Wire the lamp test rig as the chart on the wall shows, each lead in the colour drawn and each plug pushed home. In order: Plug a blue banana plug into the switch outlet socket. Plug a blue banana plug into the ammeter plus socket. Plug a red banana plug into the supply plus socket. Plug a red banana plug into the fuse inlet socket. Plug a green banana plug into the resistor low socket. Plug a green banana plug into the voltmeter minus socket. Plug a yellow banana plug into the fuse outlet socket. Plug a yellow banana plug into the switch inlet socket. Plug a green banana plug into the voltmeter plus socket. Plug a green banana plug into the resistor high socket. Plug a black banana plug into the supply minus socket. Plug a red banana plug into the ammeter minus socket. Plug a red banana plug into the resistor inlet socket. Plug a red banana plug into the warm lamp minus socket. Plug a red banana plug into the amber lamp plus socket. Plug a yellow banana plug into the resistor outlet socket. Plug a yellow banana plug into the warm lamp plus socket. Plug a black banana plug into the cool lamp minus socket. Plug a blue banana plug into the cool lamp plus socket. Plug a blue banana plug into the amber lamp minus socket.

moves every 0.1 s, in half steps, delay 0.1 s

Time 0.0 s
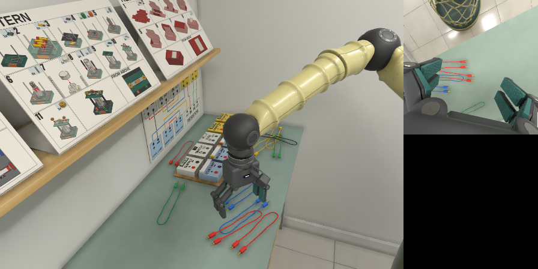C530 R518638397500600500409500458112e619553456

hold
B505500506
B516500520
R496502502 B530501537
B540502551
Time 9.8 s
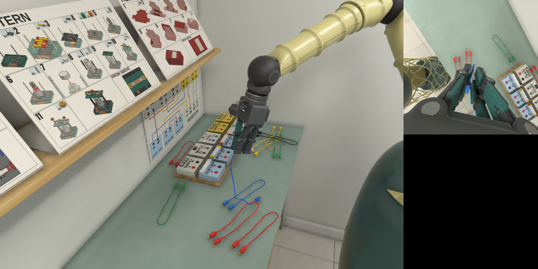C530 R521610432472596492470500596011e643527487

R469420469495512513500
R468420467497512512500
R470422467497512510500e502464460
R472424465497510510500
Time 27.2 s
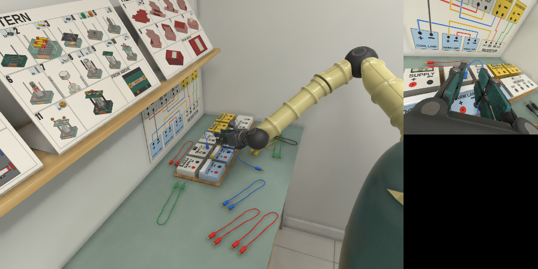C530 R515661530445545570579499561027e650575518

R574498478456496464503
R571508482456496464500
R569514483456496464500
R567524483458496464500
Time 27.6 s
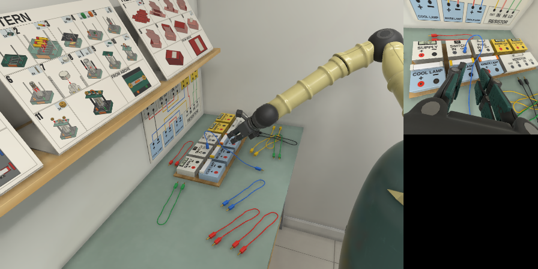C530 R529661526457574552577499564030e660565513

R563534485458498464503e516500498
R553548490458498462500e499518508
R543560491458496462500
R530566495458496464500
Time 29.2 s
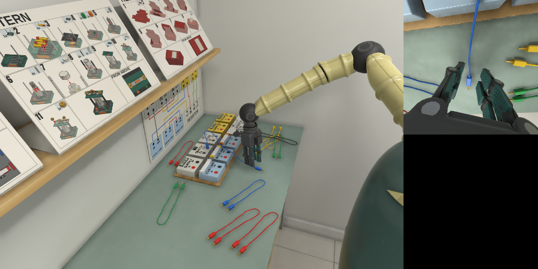C530 R547691522508599491572500570036e648577518

R498510496500474500500
R500510496500480500500
R500510496500490500500
R500510498
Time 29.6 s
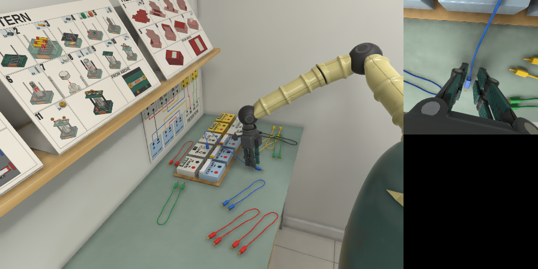C530 R546693521510599493558500582022e646579519

R500510500
R502510500
R502510498
R500510498
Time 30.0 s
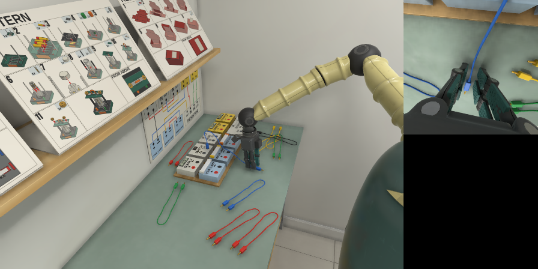C530 R546695521510599493557500582022e646580519

R498510500
R500510500
R500500500
hold
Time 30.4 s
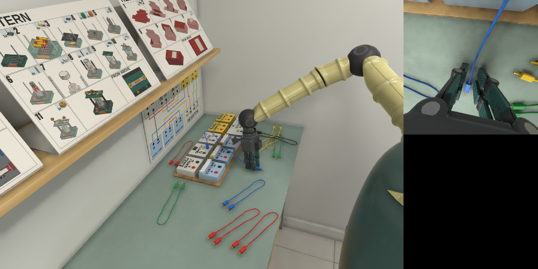C530 R546697521509599493558500582022e646581519

hold
hold
hold
hold
R500500498500500500478
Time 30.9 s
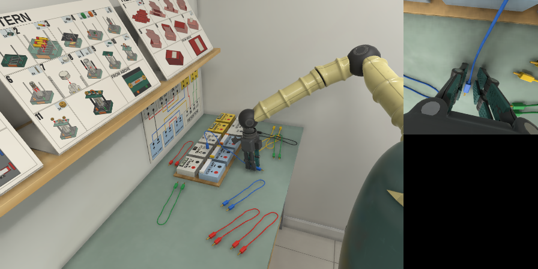C530 R546696521510599493558500582022e646581519

hold
hold
R500498500
hold
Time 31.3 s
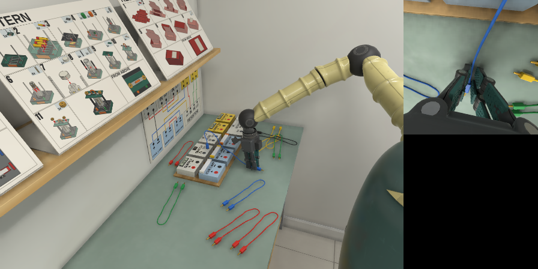C530 R546696521510599493558500582011e646581519

hold
hold
R498482498
R498460500
R495432509504500504500
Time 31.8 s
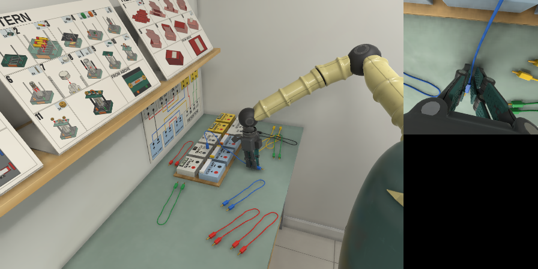C530 R546694521509599493558500582011e646580519

R490410521507504507500
R479404546512508517500
R471410567519510526500
R469424584528514533500
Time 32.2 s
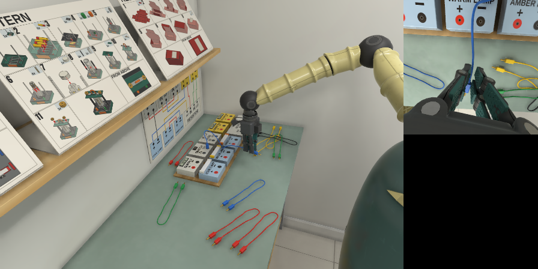C530 R543675529500600500561500579011e652572516

R469436590534518539500
R469450592538518540500
R469462592540518540500e534494494
R469472590542518540500e522500498
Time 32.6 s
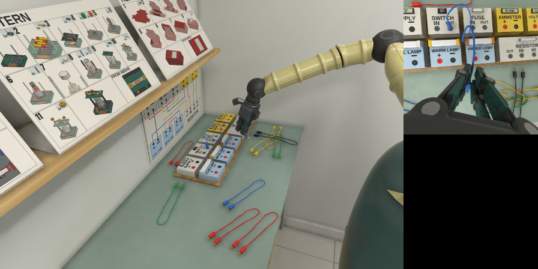C530 R536662549474593527570500571011e662567514

R471478586542518538500
R470484576542518534500e484494500
R469492566539516530500e477508506
R468498562539516528500e482540518
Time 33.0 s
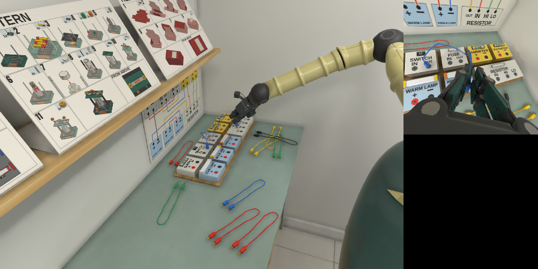C530 R530657567458571556580499560011e662567514

R471504565541516528500
R469512570543516528500
R463520570545516527500
R459530567545516525500
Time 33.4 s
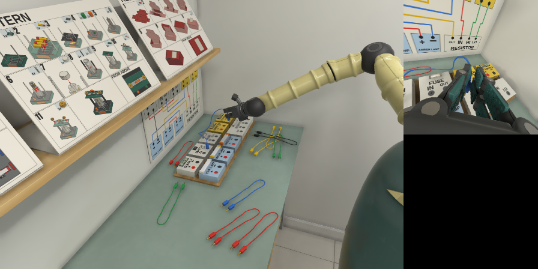C530 R523658582455542579587500550011e657579519

R464544556539512522500
R474556541530510515500
R486562522519506508500
R492556505511502505500
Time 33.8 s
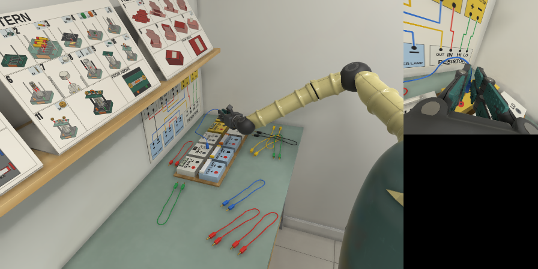C530 R516670594459514590591500542011e642601523

R498542496
R502526498
R502514498
hold
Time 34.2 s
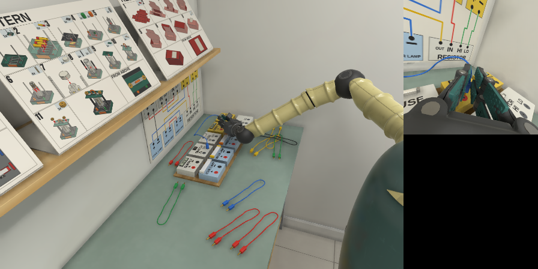C530 R516676594459512590591500542011e640605524

hold
hold
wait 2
R502502500
hold
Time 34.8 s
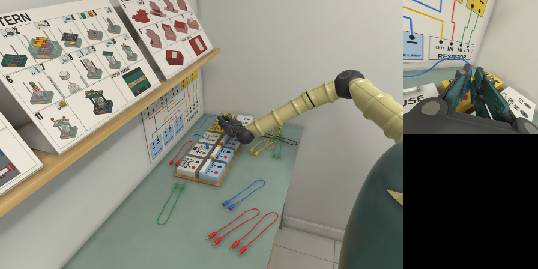C530 R516676594459512590591500542011e640606524

R500502500
R500504500
hold
R502502498
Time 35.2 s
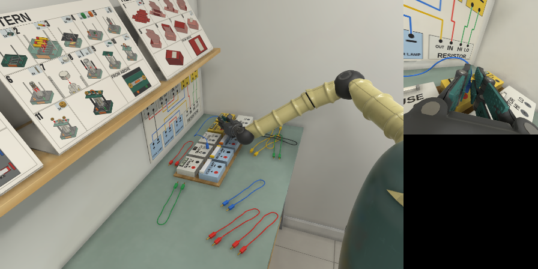C530 R516677594459512590591500542011e640606524

R502504498
R500506498
R500510498
R500512498
